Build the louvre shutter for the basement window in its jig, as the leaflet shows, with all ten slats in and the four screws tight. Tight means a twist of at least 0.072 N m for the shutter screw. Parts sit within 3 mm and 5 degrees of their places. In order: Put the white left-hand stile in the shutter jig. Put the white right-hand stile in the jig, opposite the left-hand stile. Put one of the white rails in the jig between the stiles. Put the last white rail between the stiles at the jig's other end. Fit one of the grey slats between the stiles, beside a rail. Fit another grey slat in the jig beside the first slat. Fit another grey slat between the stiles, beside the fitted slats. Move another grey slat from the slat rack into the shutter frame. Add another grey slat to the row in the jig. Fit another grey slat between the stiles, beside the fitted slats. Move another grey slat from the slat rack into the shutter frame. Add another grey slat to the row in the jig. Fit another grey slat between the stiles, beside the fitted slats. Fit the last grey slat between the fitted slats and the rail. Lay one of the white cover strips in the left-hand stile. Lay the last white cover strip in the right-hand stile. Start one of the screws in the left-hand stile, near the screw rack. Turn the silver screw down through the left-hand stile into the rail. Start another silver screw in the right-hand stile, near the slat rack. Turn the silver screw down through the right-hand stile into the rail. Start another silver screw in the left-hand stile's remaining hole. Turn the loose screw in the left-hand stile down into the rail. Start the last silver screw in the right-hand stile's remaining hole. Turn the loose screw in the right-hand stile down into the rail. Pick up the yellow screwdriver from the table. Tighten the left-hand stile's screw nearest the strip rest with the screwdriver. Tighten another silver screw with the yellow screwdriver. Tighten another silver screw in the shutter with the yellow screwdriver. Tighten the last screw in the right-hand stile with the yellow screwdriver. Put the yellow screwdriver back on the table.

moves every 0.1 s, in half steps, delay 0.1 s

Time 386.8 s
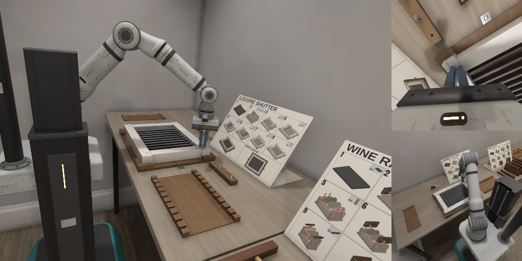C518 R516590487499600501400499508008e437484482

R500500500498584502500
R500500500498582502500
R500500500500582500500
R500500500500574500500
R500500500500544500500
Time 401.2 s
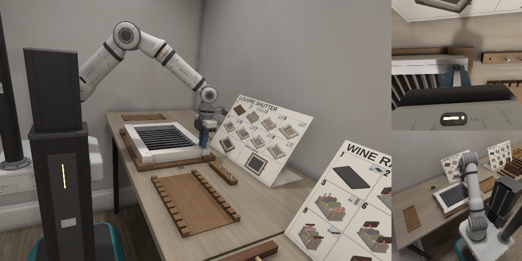C518 R517590486500600500554501416015e437484483

hold
hold
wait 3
R498500500500500500495
hold
hold
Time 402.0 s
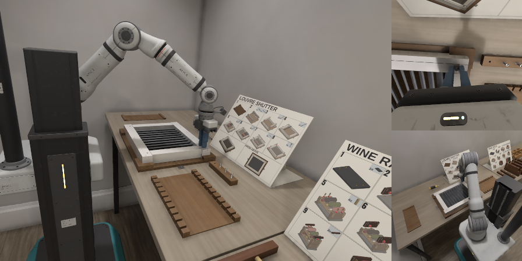C518 R517590486499600500558501418010e437484483

R500498500500500500497
hold
hold
hold
R500500500500500500497
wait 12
R500500500500510500500
R500500500500540500500
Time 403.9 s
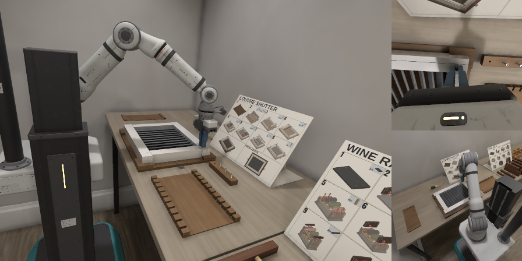C518 R517590486499600500558501418008e437484483

R500500500500568500500
R500500500498580500500
R500500500498582500500
R500500500500584500500
R500500500500584500500
